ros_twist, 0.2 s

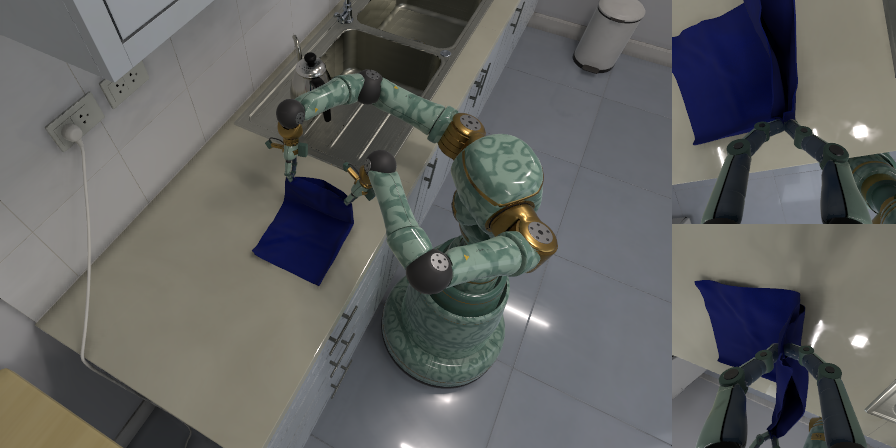R 503 -205 958, 14 29 -95, -51 -80 -32, 0, tips 0 -6 96, 0 4 97. L 383 -90 961, 29 -24 -93, -87 -46 -16, 0, tips 0 6 96, 0 -4 96. Camera 602 538 1869, -15 -53 -84, -96 28 0

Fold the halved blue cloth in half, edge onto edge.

right_twist: {linear: {x: 0.061, y: 0.067, z: 0.053}, angular: {x: -0.15, y: 0.10, z: -0.46}}
right_gripper: {position: 0.000}
right_thumb: {thumb_x: 0.000, thumb_y: 0.000, thumb_z: 0.000}
right_index: {index_x: 0.000, index_y: 0.000, index_z: 0.000}
left_twist: {linear: {x: 0.059, y: 0.067, z: 0.055}, angular: {x: -0.35, y: 0.15, z: 0.58}}
left_gripper: {position: 0.000}
left_thumb: {thumb_x: 0.000, thumb_y: 0.000, thumb_z: 0.000}
left_index: {index_x: 0.000, index_y: 0.000, index_z: 0.000}
